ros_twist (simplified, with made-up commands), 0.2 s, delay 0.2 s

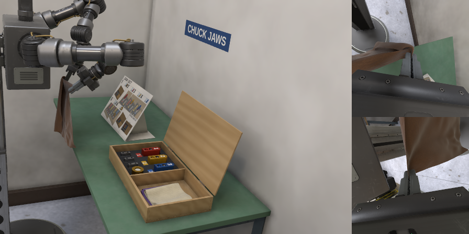R 234 -119 342, -74 17 -65, 66 1 -75, 2. L 259 156 323, -28 44 -85, 43 85 30, 2. Base. Camera -55 -1774 880, 43 83 -35, 90 -42 12

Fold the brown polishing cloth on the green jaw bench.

right_twist: {linear: {x: 0.000, y: 0.000, z: 0.000}, angular: {x: 0.00, y: 0.00, z: 0.00}}
right_gripper: {position: 0.000}
left_twist: {linear: {x: 0.000, y: 0.000, z: 0.000}, angular: {x: 0.00, y: 0.00, z: 0.00}}
left_gripper: {position: 0.000}
cmd_vel: {linear: {x: 0.000, y: 0.000}, angular: {z: 0.00}}
